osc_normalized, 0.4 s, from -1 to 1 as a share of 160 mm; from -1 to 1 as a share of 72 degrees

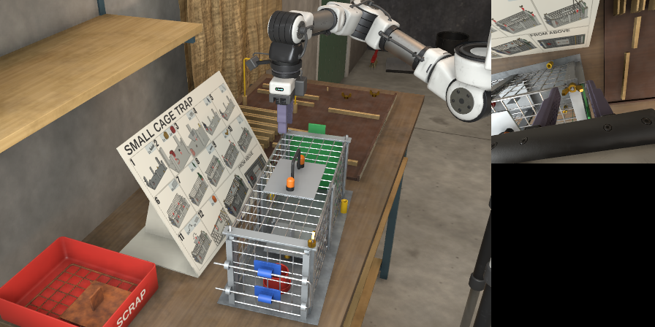R 635 185 181, 0 0 -100, 10 -99 0, 43. Base. Camera 265 1237 732, 35 -78 -51, -92 -40 -2

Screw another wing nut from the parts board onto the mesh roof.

[0.002, 0.003, -0.002, 0.000, -0.001, 0.005, 0.95, 0.000, 0.000, 0.000]
